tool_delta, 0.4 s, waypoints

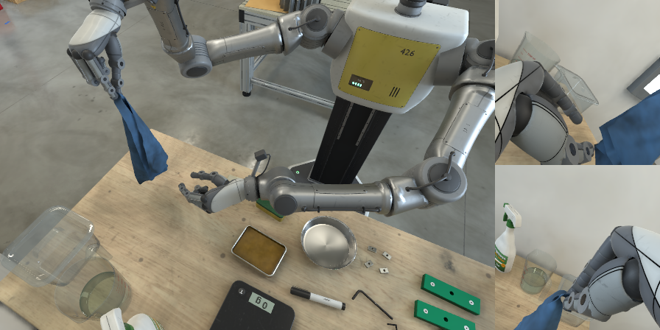R -273 367 458, 6 96 -28, -46 -22 -86, 0, tips 17 42 135, 18 54 135, 7 48 68, -11 47 60. L -143 590 386, -82 21 54, 56 5 83, 14, tips 15 -29 134, 16 -72 135, 7 -47 80, -11 -43 71. Camera 759, 1 80 60, 100 -1 0

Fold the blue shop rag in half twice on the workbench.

R502503500495486476501t505538481i507467481m500500500r500499500 L500500500500500500499t500500500i500500500m500500500r500500500
